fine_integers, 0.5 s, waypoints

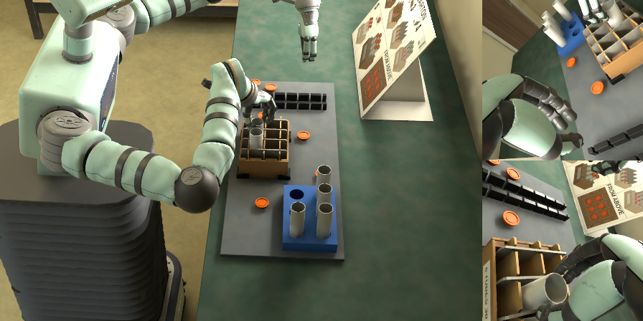R 484 -1 124, 0 -4 -100, 71 70 -3, 36, tips 12 15 104, 18 63 105, 3 63 105. L 598 218 173, 0 0 -100, -27 96 0, 12, tips 12 -27 104, 20 -52 105, 5 -52 105. Base. Camera 544 -1227 1146, -6 73 -68, 100 7 -2
48427,-122,12412,12006,28859,-526,3561,1181,1486,10447,1750,6304,10514,342,6309,10526,59825,21764,17323,4232,-31112,-40,1223,1244,-2671,10408,2012,-5156,10513,500,-5152,10485,0,0,0

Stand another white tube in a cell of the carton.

52425,-3998,17024,12012,28872,-341,4015,1277,1277,10446,2043,6591,10514,535,6596,10525,59829,21776,17329,4232,-31115,-51,1250,1238,-2664,10406,2014,-5216,10513,502,-5160,10483,8,-17,-4
